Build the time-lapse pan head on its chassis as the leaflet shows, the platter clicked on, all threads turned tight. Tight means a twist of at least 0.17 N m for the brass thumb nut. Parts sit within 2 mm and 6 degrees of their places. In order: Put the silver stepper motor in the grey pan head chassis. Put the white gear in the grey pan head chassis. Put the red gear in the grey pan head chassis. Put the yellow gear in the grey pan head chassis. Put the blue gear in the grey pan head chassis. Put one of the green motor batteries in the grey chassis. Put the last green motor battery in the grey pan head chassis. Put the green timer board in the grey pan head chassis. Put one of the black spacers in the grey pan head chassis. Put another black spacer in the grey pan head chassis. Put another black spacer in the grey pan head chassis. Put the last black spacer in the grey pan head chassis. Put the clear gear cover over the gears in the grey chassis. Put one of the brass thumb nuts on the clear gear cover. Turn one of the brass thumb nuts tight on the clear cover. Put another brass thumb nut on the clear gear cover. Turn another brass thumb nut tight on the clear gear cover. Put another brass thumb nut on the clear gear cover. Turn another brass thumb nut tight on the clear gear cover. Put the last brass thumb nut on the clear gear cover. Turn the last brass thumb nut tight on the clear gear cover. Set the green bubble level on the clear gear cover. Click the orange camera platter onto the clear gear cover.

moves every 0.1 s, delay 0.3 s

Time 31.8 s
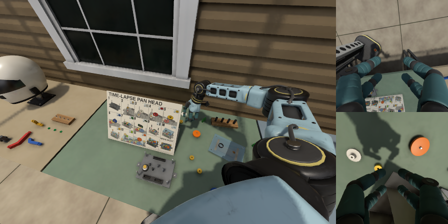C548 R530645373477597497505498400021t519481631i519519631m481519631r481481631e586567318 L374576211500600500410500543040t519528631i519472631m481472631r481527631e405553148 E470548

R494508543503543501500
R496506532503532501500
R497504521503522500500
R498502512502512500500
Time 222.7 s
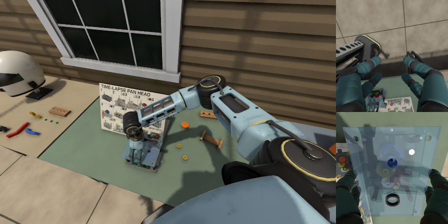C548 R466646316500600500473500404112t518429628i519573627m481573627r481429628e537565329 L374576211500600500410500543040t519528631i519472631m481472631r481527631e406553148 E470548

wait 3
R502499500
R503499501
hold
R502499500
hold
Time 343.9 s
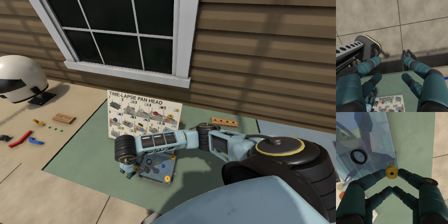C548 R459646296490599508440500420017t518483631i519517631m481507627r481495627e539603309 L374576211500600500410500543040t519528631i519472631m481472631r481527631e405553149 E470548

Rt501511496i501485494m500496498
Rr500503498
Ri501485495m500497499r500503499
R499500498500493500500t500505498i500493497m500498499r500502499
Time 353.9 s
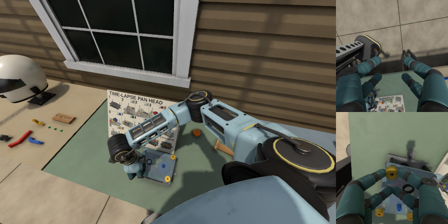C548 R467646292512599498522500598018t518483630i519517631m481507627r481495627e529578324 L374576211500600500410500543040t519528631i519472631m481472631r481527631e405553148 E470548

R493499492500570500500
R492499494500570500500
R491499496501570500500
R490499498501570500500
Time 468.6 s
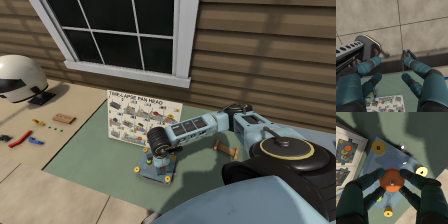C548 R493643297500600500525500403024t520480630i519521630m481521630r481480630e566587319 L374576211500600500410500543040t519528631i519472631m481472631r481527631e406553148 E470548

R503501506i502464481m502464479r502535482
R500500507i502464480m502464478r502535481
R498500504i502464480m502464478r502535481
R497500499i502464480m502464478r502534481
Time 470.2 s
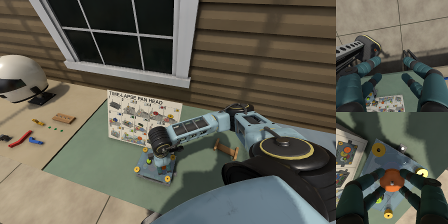C548 R493644298500600500525500403025t520480630i519521630m481521630r481480630e566587320 L374576211500600500410500543040t519528631i519472631m481472631r481527631e405553149 E470548

R501506500i503464480m503464478r503535481
R501507499i503464480m503464478r503535481
R501508500i503464481m503464479r503535482
R501509500i503464481m503464479r503535482
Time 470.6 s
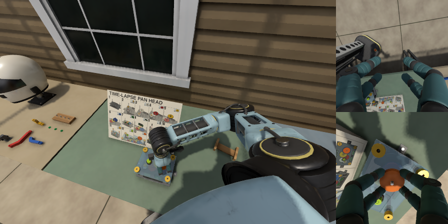C548 R493645298500600499525499403025t520480630i519521630m481521630r481480630e566587320 L374576211500600500410500543040t519528631i519472631m481472631r481527631e405553149 E470548

Rt499524489i500465481m500465481r500536480
hold
R501508501500500500500
hold
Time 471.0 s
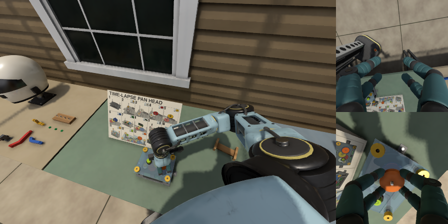C548 R493646299500600500525500403024t520480630i519521630m481520630r481480630e566587320 L374576211500600501410500543040t519528631i519472631m481472631r481527631e405553149 E470548

hold
R501505501
R501502501
R501498501
R501493501
R501490501
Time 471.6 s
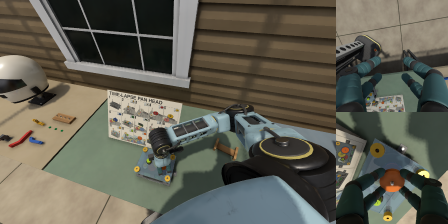C548 R493646299500600500525500403024t521481630i519521630m481520630r481480630e566587320 L374576211500600500410500543040t519528631i519472631m481472631r481527631e405553149 E470548

R501490500
R501493500
hold
hold
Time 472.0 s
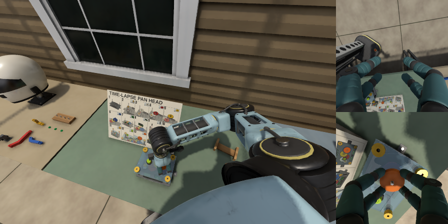C548 R493643298500600499525499403024t521481630i519521630m481521630r481480630e566586320 L374576211500600500410500543040t519528631i519472631m481472631r481527631e405553149 E470548

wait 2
R501498500
R500500500
R500503500
R501506500
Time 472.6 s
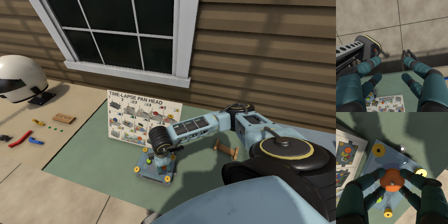C548 R493643298500600499525500403024t521481630i519521630m481521630r481480630e567586320 L374576211500600500410500543040t519528631i519472631m481472631r481527631e405553149 E470548

R501507500
R501506500
R501504500
hold
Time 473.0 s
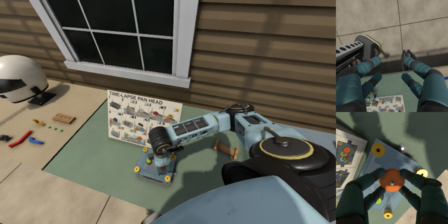C548 R493645298500600500525500403024t521481630i519521630m481521630r481480630e566587320 L374576211500600500410500543040t519528631i519472631m481472631r481527631e405553149 E470548

hold
Rt499518493i500472487m500472487r500528487
Rt499506498i500490497m500490497r500510497
Rt500499500i500501500m500501500r500499500
Rt500497500i500503500m500503500r500497500
Rt500495500i500504500m500504500r500495500
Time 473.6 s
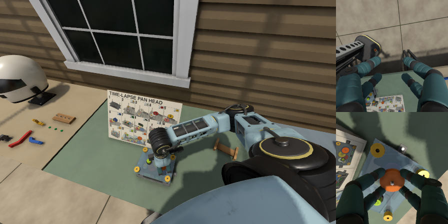C548 R493645298500600500525500403025t521481630i519522630m481521630r481480630e566587320 L374576211500600500410500543040t519528631i519472631m481472631r481527631e405553149 E470548

Rt499490501i500509501m500508500r500490501
Rt498489501i500509501m500508500r500490501
Rt498493501i500506501m500506500r500493501
Rt498498500i500501500m500502500r500498500
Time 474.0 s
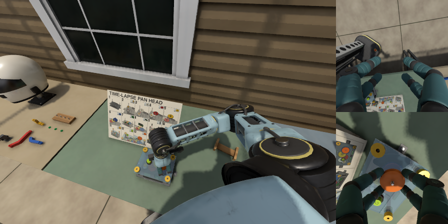C548 R493646298500600500525500403040t521473630i519529631m481528631r481473631e566587319 L374576211500600500410500543040t519528631i519472631m481472631r481527631e405553149 E470548

hold
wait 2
R501494500
R501485500
R501470500e498488507
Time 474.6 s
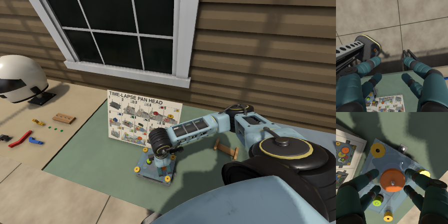C548 R493646298500600500525500403047t518469631i519532631m481531631r481469631e566587319 L374576211500600500410500543040t519528631i519472631m481472631r481527631e405553149 E470548

R502457500
R501446500
R501443499
R501450499
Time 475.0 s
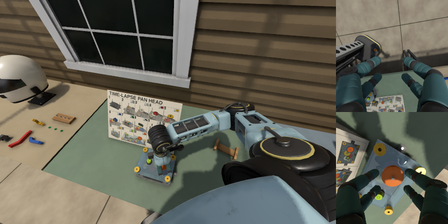C548 R493638298500600500525500403047t518469631i519532631m481531631r481469631e566584321 L374576211500600500410500543040t519528631i519472631m481472631r481527631e405553149 E470548

R502463499
R502478500
hold
hold
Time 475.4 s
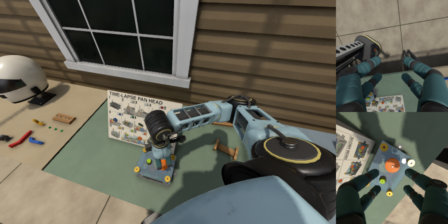C548 R493620298500600500525500403047t518469631i519532631m481531631r481469631e564579324 L374577211500600500410500543040t519528631i519472631m481472631r481527631e405553149 E470548

hold
hold
hold
hold
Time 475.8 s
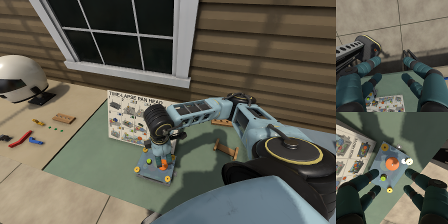C548 R493618298500600500525500403047t518469631i519532631m481531631r481469631e563578325 L374576211500600500410500543040t519528631i519472631m481472631r481527631e405553149 E470548

hold
hold
hold
hold
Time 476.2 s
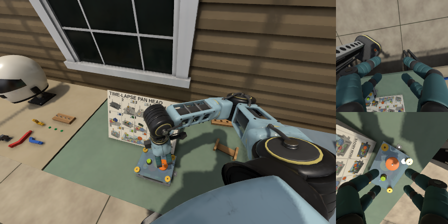C548 R493618298500600500525500403047t518469631i519532631m481531631r481469631e563578325 L374576211500600500410500543040t519528631i519472631m481472631r481527631e405553149 E470548

hold
hold
hold
hold
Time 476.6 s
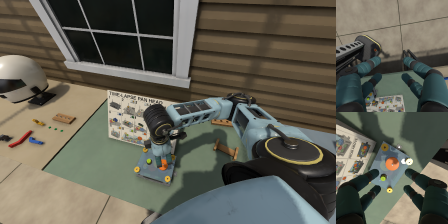C548 R493618298500600500525500403047t518469631i519532631m481531631r481469631e563578325 L374576211500600500410500543040t519528631i519472631m481472631r481527631e405553149 E470548

done
